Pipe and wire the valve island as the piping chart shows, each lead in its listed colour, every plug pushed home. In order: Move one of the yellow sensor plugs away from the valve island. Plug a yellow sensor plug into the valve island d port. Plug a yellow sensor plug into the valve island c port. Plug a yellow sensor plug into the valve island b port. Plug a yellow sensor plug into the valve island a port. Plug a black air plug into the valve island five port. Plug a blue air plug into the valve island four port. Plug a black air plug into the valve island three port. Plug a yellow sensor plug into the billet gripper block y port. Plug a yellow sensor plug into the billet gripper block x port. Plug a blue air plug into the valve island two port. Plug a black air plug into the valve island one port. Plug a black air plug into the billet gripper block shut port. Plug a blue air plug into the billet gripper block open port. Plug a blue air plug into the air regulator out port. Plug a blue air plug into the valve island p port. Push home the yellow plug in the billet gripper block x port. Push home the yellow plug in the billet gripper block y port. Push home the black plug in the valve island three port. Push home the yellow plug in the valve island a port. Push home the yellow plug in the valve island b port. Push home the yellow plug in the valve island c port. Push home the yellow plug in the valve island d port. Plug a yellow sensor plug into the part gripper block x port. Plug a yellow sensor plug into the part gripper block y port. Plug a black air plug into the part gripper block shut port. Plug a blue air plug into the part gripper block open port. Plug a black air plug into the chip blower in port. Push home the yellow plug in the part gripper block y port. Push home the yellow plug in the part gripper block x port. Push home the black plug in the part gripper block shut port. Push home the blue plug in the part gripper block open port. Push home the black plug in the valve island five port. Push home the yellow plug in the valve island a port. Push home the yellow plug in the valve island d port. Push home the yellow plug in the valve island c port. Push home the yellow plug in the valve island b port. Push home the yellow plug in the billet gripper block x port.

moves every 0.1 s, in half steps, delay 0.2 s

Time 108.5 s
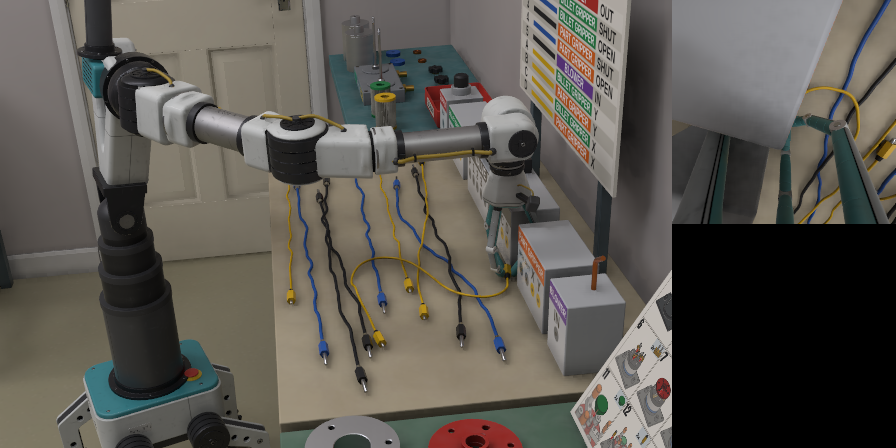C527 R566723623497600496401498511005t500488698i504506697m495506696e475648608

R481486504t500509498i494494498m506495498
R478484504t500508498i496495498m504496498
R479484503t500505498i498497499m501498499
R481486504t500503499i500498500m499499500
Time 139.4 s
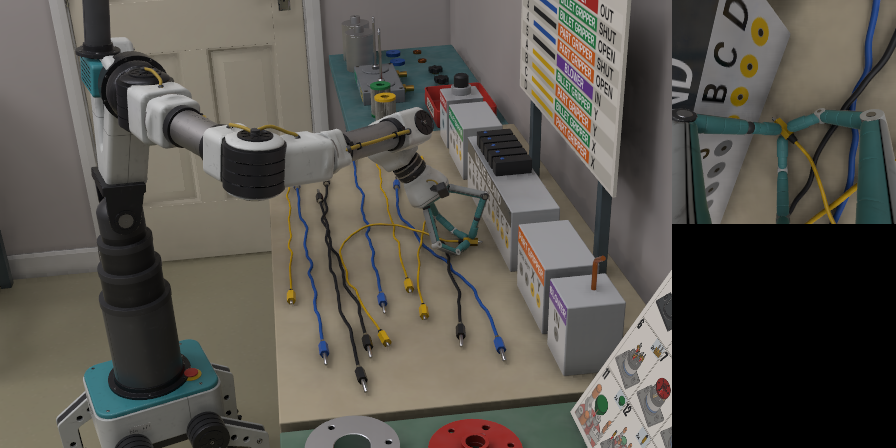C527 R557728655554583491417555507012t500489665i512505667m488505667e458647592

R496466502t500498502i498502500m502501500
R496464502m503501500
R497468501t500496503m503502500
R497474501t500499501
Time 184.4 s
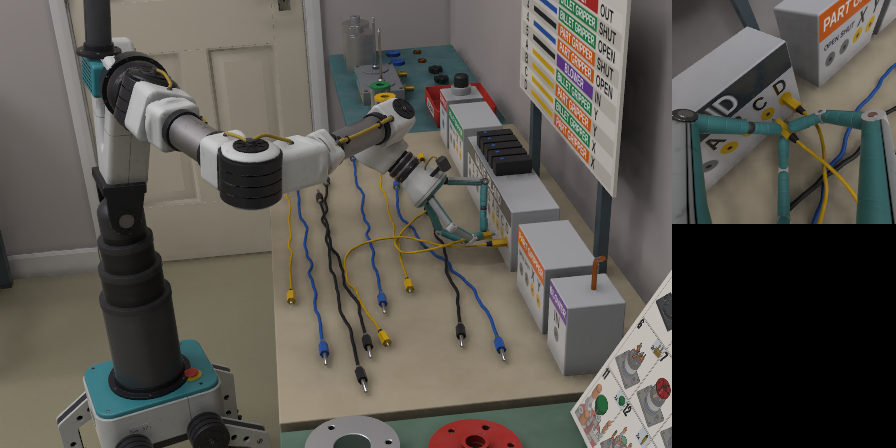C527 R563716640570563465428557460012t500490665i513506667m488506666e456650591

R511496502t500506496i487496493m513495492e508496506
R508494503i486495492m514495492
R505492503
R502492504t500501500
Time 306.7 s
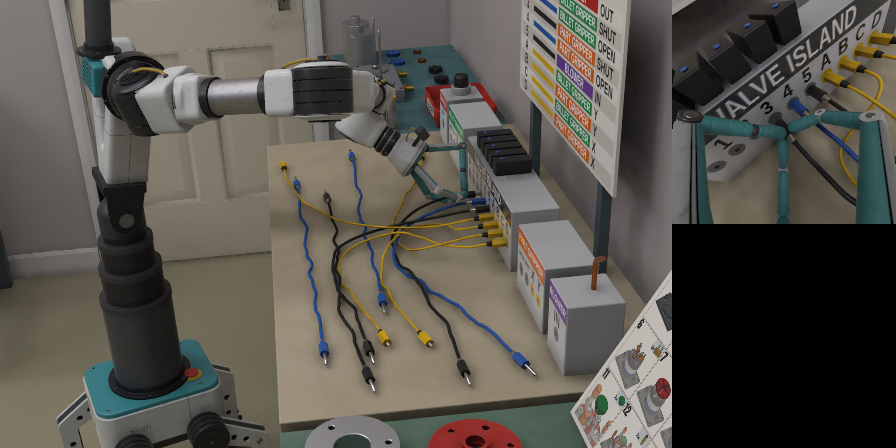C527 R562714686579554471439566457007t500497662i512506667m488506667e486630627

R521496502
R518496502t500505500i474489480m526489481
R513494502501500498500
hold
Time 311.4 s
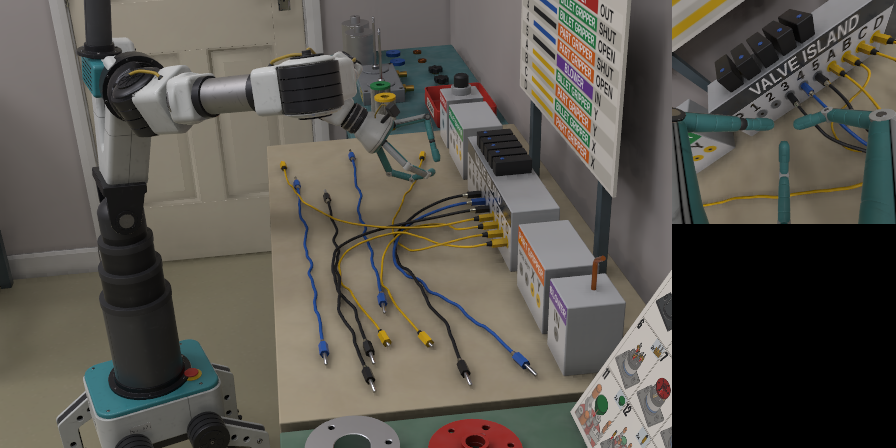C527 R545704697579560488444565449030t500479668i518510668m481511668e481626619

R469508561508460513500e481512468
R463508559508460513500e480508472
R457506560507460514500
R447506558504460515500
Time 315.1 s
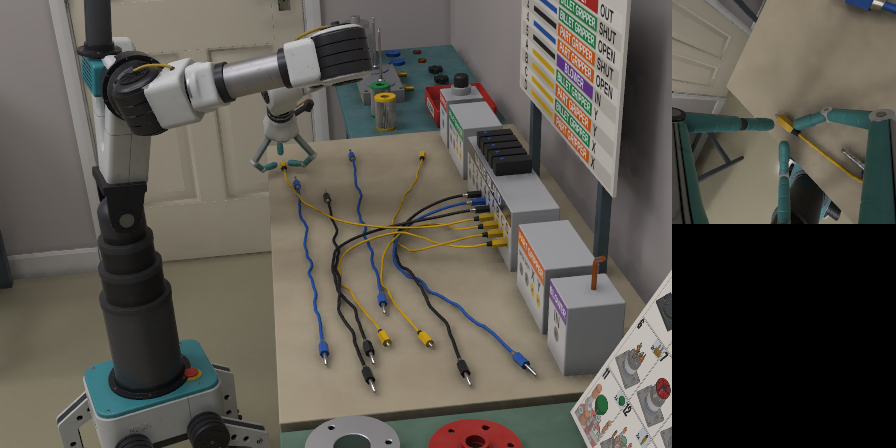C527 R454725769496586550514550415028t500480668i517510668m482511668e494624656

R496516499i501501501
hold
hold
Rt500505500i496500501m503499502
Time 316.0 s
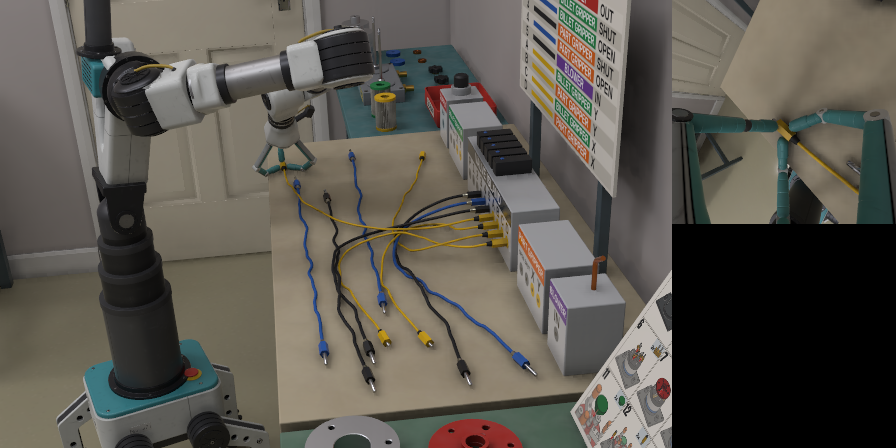C527 R454728770496586551515550415017t500484668i514506666m487506666e495626659

Ri495499499
Rt500505499i494498499m504499499
R497502501t500505498m505498498
R496498499t500505498i494498498
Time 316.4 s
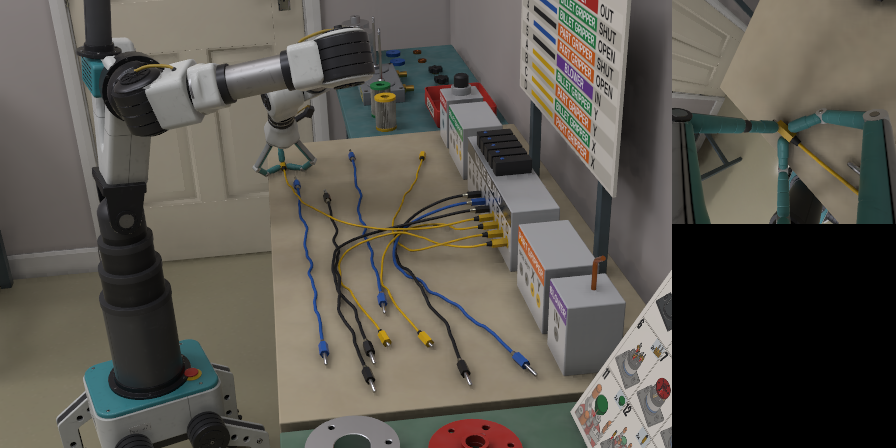C527 R454729770496586551515550415014t500486666i513505665m488505665e495626659

R496494499t500506498i493498498m505498498
R496488499t500506497i493497497m506498497
R497482501t500506497i492496496m507497497
R497476501i491495495m508496496
R497472501i490495494m509496495
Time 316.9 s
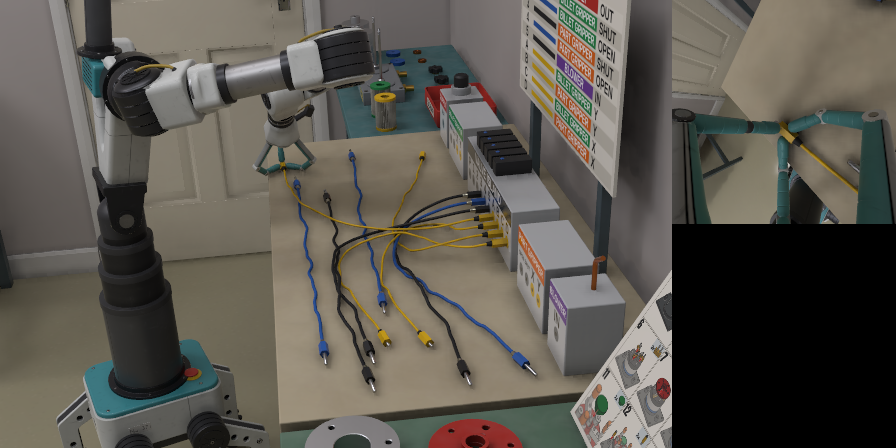C527 R454728770496586551515550415013t500488666i513506666m488505666e495626659

R497466501t500506497i489494494m510495495
R497466501e494482484
R497470501t500507497i487494493m511495494e493486488
R496480502t500507496i486493492m512495493e497492491
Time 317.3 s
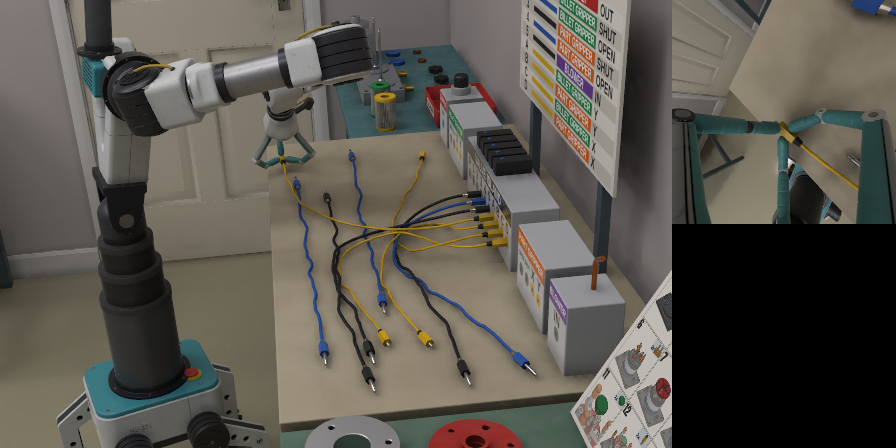C527 R454723770496586551515551415013t500488666i513506666m488505665e494624657

Re499500490
Ri487494492
Rt500506497
hold
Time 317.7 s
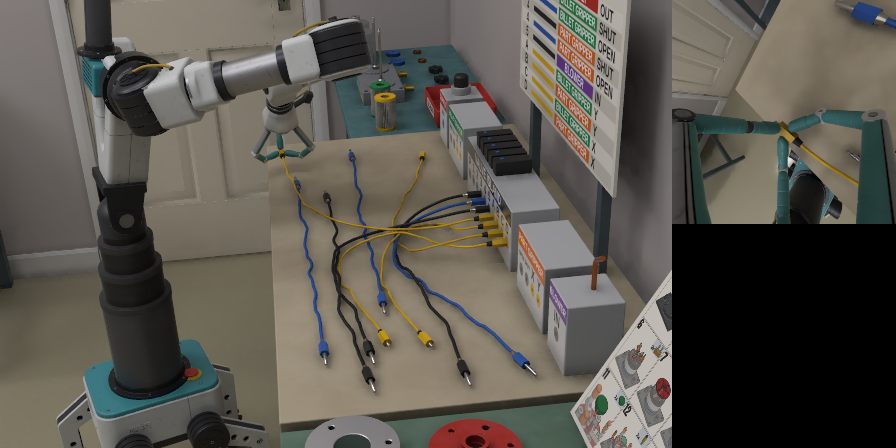C527 R454720770496586551515551415013t500488666i513506666m488505665e494622656

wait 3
R497500501
hold
hold
R503496499503504499500t500505498m511496494
R510490499503508499500
R523482498506516499500
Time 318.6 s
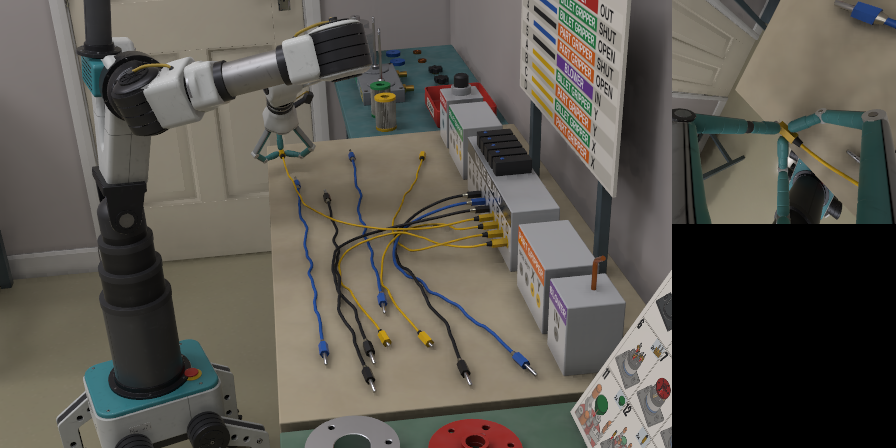C527 R454720770496586551515551415013t500488666i513506666m488505665e494622656

R536476497506524499500
R548472496507532500500e488484468
R555466493507536500500e488486461
R559466494508538498500e488490463
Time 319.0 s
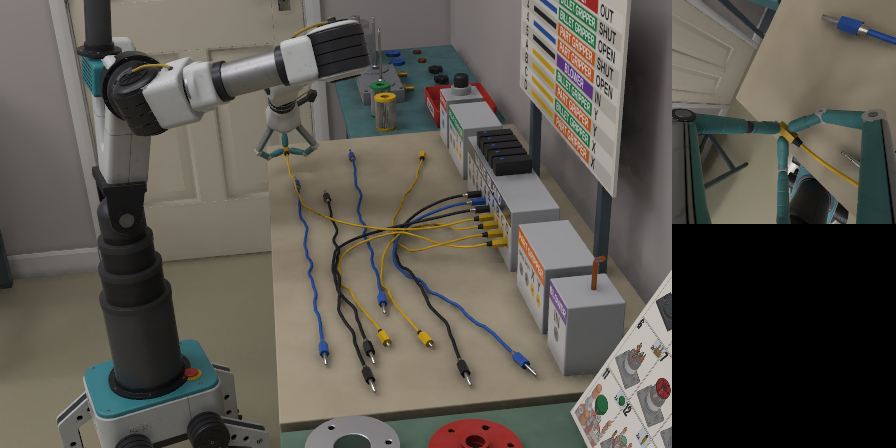C527 R458718770500585553508553416013t500488666i513506666m488505665e493621653

R560466492508540498500e492496466
R562474491507540497500e493500471
R565478486504542498500e494500477
R565488481503542499500t500504498i488495492m511497494e495500482
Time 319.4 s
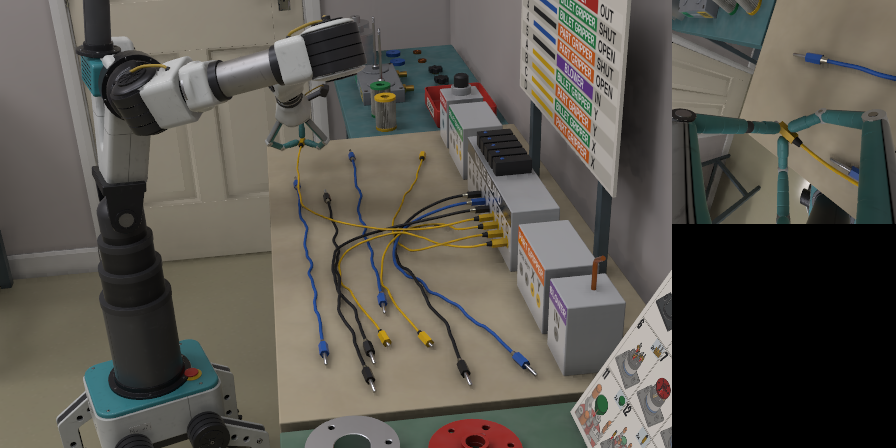C527 R470712769512582556489557419013t500488666i513506666m488505665e491619647

R568492478501542498500
R570498475501542498500
R568498473499542497500
R568500473500542500500
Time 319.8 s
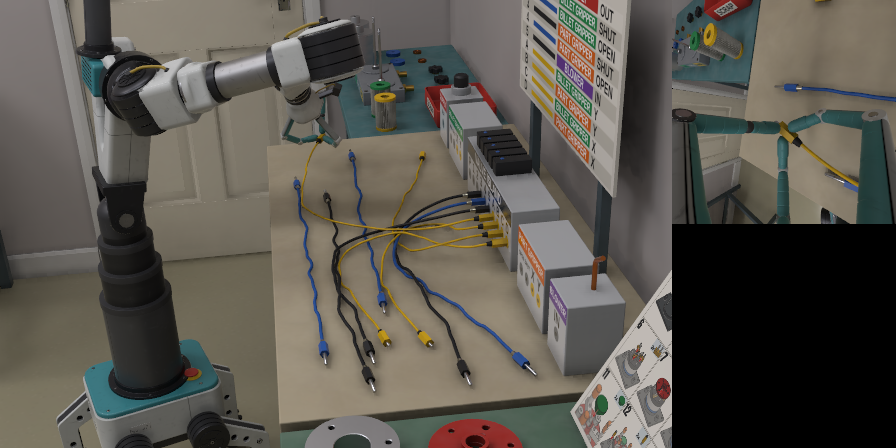C527 R483709766526581553470559425013t500488666i513505666m488505665e490618644

R567500475500540500500
R566500474500540500500e501500498
R567500472498542499500
R567500472498542499500
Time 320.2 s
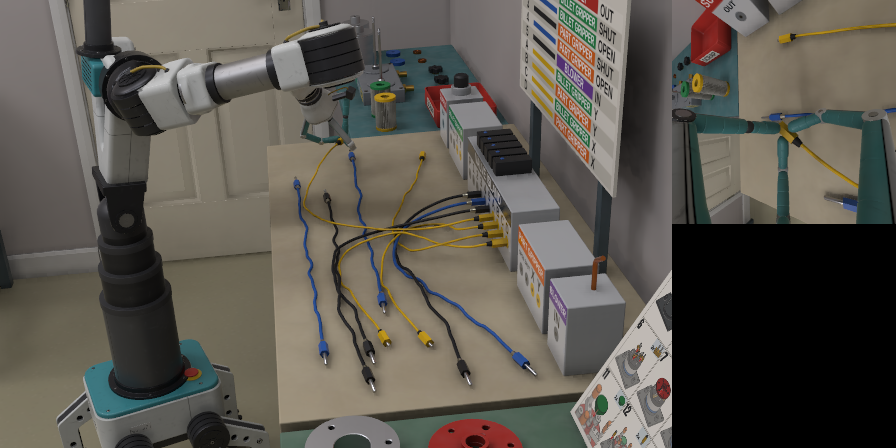C527 R497710760539581545452559435013t500488666i513505666m488505665e490620642

R568500473499542497500t500504499i487495492m512498494
R570498475501542496500
R572498476501540496500
R577498475502540494500e505504511
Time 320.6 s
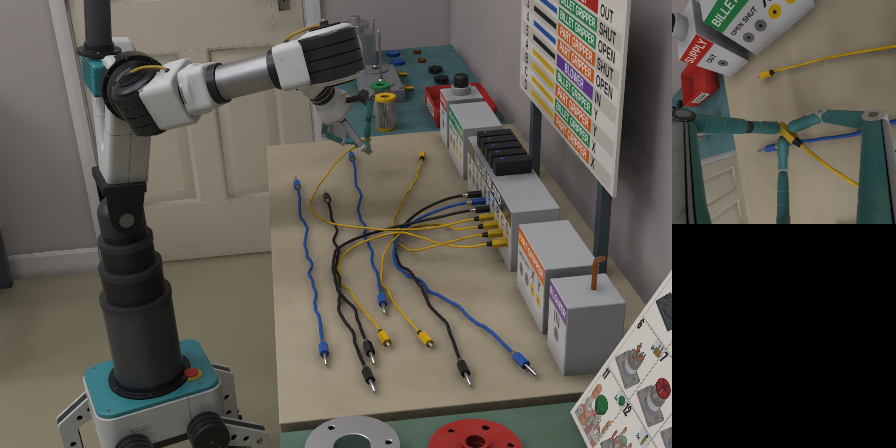C527 R511710754549581534438559449013t500488666i513505666m489505665e490620644

R581500472503540492500t500503499i488496493m511498494e505504511
R585504470502540489500t500502499e506504521
R585508473502540487500i489497493
R587514474502538487500m510499495
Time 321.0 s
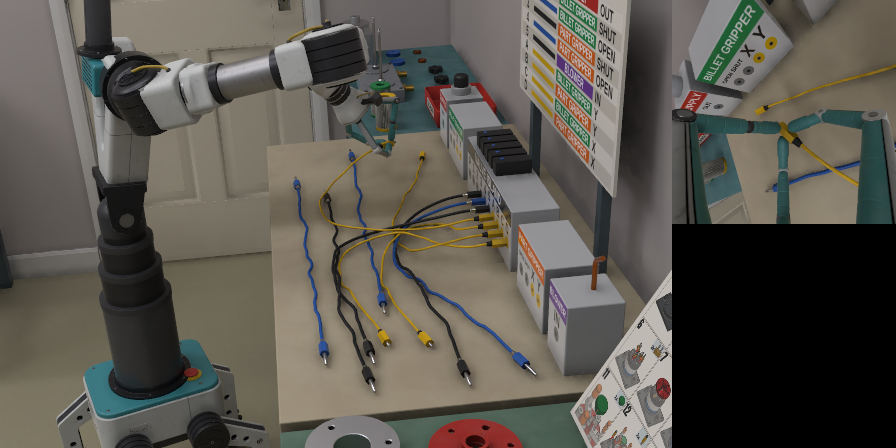C527 R525710748558579522429562466013t500488667i513505666m489505665e491621646

R586518476502536487500
R581522480501530488500i489497494
R572524486500522493500
R560524492501514496500
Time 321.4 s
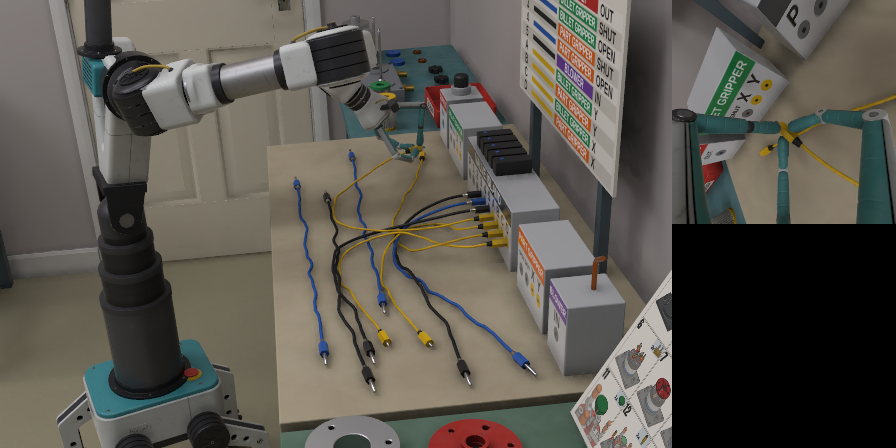C527 R542712742567574509428567484013t500488667i513506665m489505665e493623651

R547520498e506518513
R531514501i488497493e503510509
R518508502
Rm511499494
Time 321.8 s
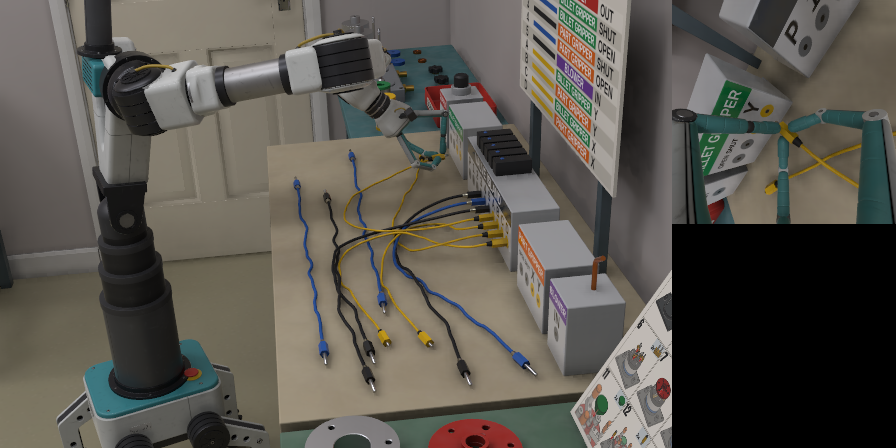C527 R554716739569572501428569491013t500488667i513506665m489505665e495627654

hold
R499498502
Rt500501500
hold
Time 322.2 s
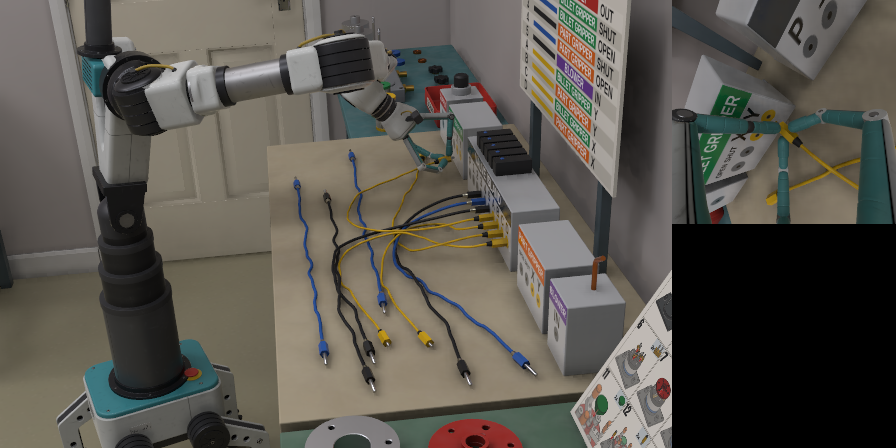C527 R556718740570572502429569492013t500488666i513506665m489506665e495627655

hold
hold
Rm510499495
R497496501
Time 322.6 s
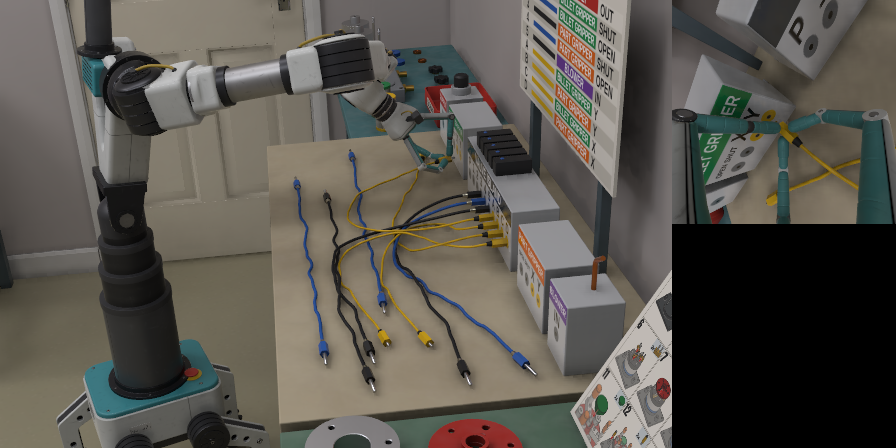C527 R557718740570572502429569492013t500488667i513506665m489505665e495628655

hold
Ri488498494
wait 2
R502496501499502497500
R506494502
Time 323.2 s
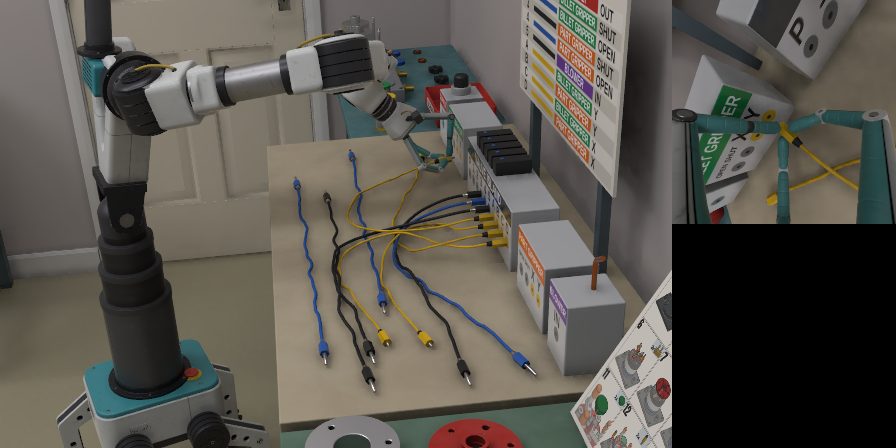C527 R557718740570572502429569492013t500488667i513506665m488506665e495627655

R511494502498500496500i489498494
R512492503t500502499i486496492m513498493
R512494503t500507496i481494488m518495489
R509492504t500508495i480493487
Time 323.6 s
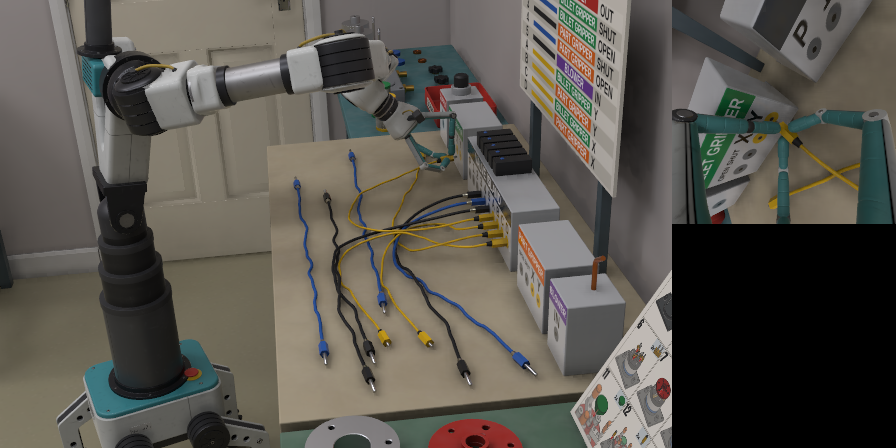C527 R558717740571571501430570492013t500488667i513506665m488506665e495627656

R506492502501500498500
R503490502
R502492501i481494488
R502494501t500506497m519494489
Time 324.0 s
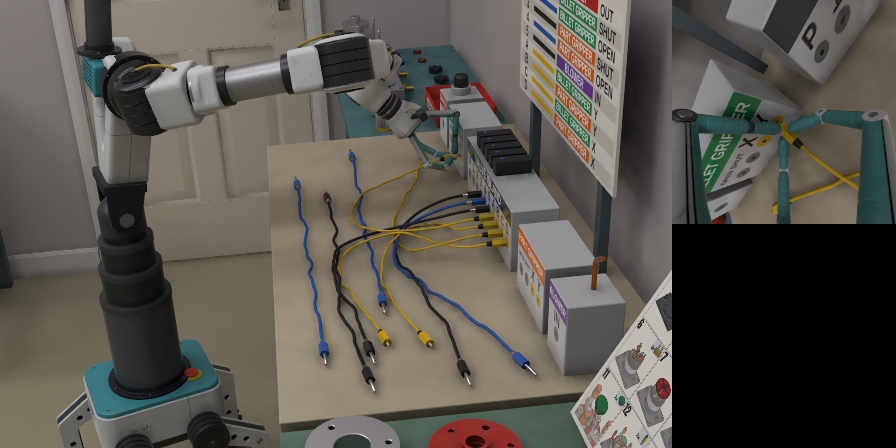C527 R560716740571570501430571491012t500490666i512506665m489506665e495628656

R502494501
R502494501
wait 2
R499494502t500503499i483495491m516495491
R497494501t500501500i485496492m514496492
R494496501t500500501i486497493m513497493
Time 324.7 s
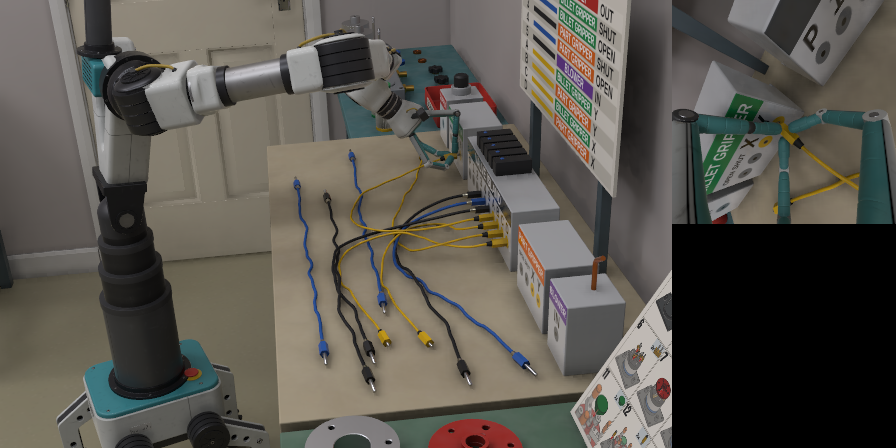C527 R560716740571570501430571491012t500490666i513506665m489507665e495627656

R493498500501502498500t500499500i487498493m512498493
R492502502502502497500t500499500i488498494m511498494
R492506502503502495500
hold
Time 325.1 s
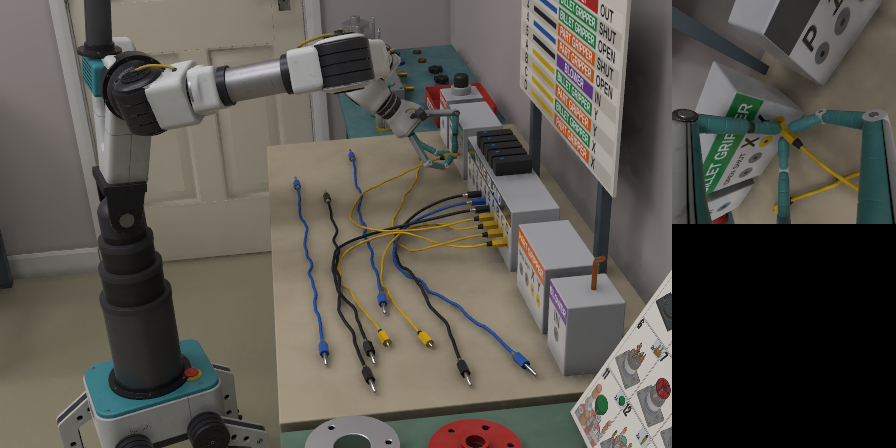C527 R560716740572570501431572492012t500489666i512506665m488506665e495627656

R496504502502502497500
Ri487498494
Rm512498493
R497496501
